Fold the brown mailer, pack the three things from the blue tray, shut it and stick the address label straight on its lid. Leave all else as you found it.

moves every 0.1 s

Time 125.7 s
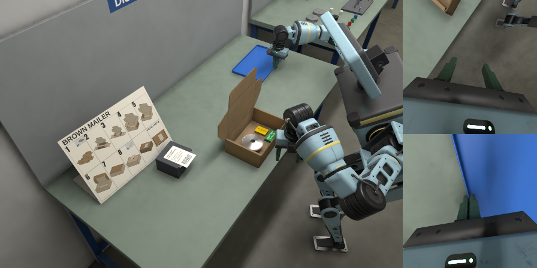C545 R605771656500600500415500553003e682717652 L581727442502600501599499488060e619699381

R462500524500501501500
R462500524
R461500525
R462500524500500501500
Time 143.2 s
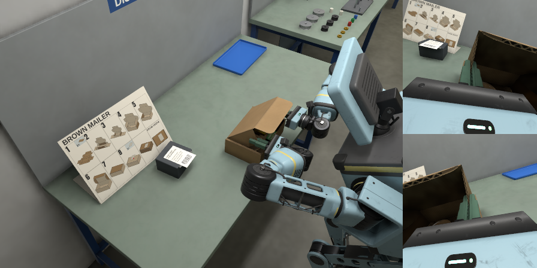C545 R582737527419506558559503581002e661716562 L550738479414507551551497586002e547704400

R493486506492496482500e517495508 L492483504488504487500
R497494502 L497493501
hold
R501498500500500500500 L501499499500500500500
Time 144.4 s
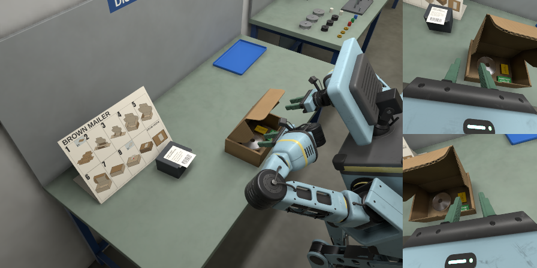C545 R598729525435563543554499584047e673706566 L559728466435563542555500584046e549691381

R514493532490490483500 L472484470483509486500
R503498520495479488505 L478483485482518495508e506495471
R495502512498471492500 L482482497481525501500
R493503507500467495505 L486482502481528504508
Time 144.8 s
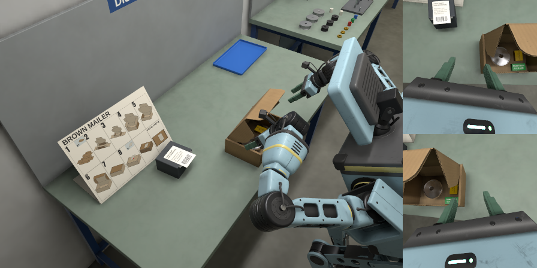C545 R601727534442578524535498593060e689708570 L550722457451579537570510571065e551690366

R491504504501466496500e515508502 L487482505482530504500
R489504502501466496505e506505501 L487481506482530505509
R488505502501465496500 L486480506481530505500
R488506502501465496504 L487480506481530505508
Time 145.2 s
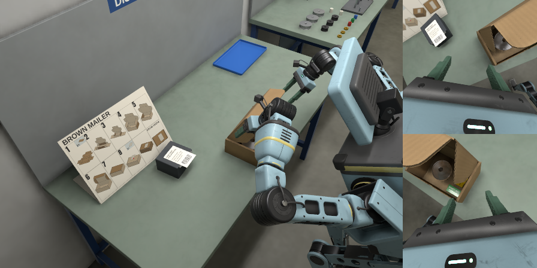C545 R596729536444582490479497598070e693712571 L544712459463587533593531522082e552687370

R487505502502465496500 L487480507482530505500
R487505502502465496505 L487481506482530505508
R488505502501465496500 L487481506482530505500
R488505502501466496500 L488481506483529505500e506485522
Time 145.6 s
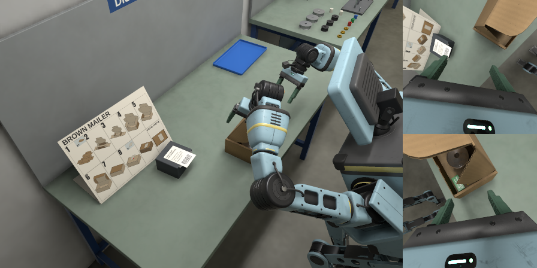C545 R590731537461585466432499574079e681715569 L538704462470593524589536471098e552683379

R492503501501476498500 L492486504488520504500e505488516
R496502500501488499500 L496493501493510502500
hold
L500500500500501501500
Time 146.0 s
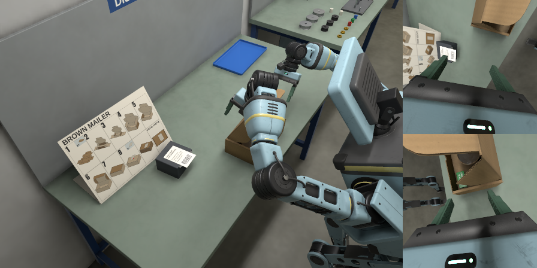C545 R588732537472587458417500556079e674715567 L536700463472594518580533450098e554680384

hold
L500500500500500500500
hold
R499502500 L500500503
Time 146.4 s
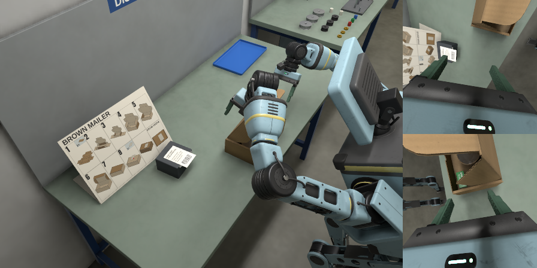C545 R588732537472587459417500556079e674715567 L536700463471594518579534449098e553680384

R495515497500499500500 L501498521
R490531492500498500500 L504497541499500499500
R488539491e494516498 L510498552498500498500
R490536491e497512499 L516499552499499498500
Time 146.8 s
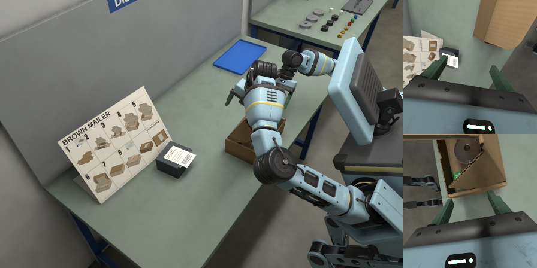C545 R585744535473587458416500555079e672720566 L537699478473595517580532449098e556678399

R493527491 L523499549499499499500e521492548
R495519492 L528499547499500499500e524492547
R498510496 L530499546500500499500
L529504543499500498500
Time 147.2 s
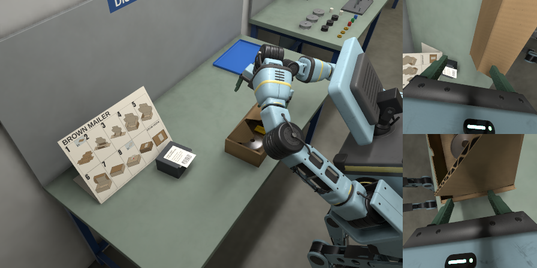C545 R583751532472586458416500555079e671722566 L548698499475596515581529449098e566675420

L528518530499500498500
L527533513499500497500
R499507499 L526540496498500496500e487513494
L526540487497500494500
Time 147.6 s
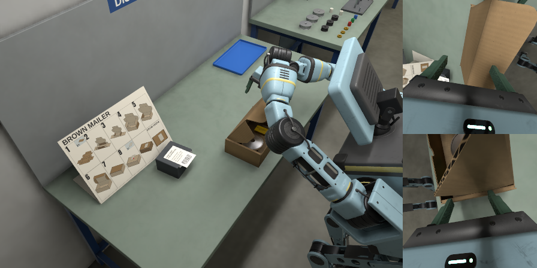C545 R582751532472586458416500555079e671722566 L560710506480597512582524449098e567680426

L523533486497500494500
L519526488496500494500
L513519492494500492500
L508517495492500488494
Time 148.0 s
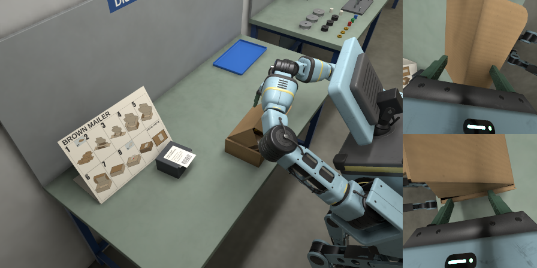C545 R583751532472586457416500555079e671722566 L569721501489599506584512448098e563685424

L502520498491500486500
L499523501492500487489
L495521503499500497500e497509502
L493515504506500509489
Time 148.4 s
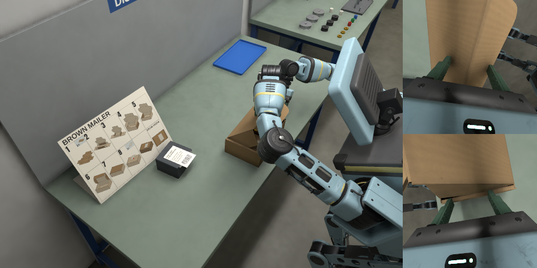C545 R583751532472586457416500555079e671722566 L569730501504600497585495447084e562692427

L492511505510500516500
L492511505511500517490
L492510505511500516488
L494510503510500516495
